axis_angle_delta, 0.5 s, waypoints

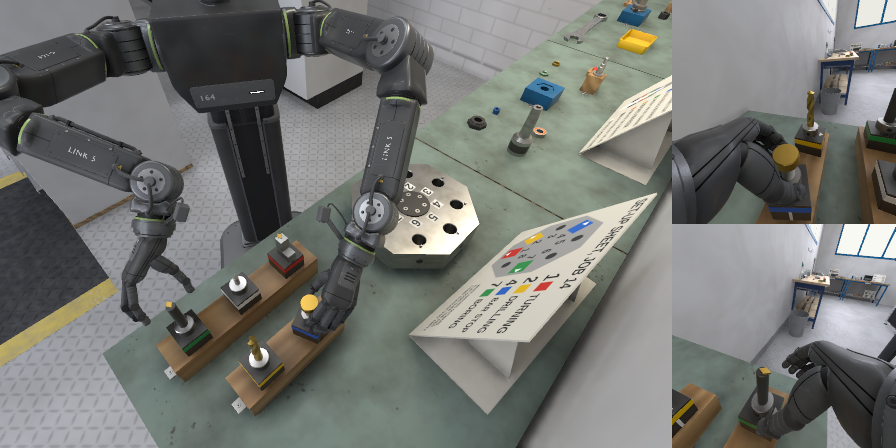R 616 -155 162, 47 30 -83, 53 -85 0, 68, tips 13 -1 104, 18 80 105, 3 80 105, -10 80 102, -24 81 89. L 665 80 135, -7 -58 -81, -97 24 -9, 48, tips 12 -9 105, 17 -70 105, 3 -70 105, -11 -70 102, -23 -72 92. Base. Camera 957 53 720, -62 15 -77, 23 97 1

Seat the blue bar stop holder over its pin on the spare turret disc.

right position: 0.0 0.0 0.0; gripper: 6.9; thumb: 0.0 -0.1 0.0; middle: 0.0 0.1 0.0; ring: 0.0 0.0 0.0; little: 0.0 0.0 0.0
left position: -0.1 0.0 0.1; rotation: 0.00 0.00 1.00 34.8; gripper: 4.8; thumb: 0.0 0.0 0.0; index: 0.0 0.0 0.0; middle: 0.0 0.0 0.0; ring: 0.0 0.0 0.0; little: 0.0 0.0 0.0
base: 0.0 0.0 0.0
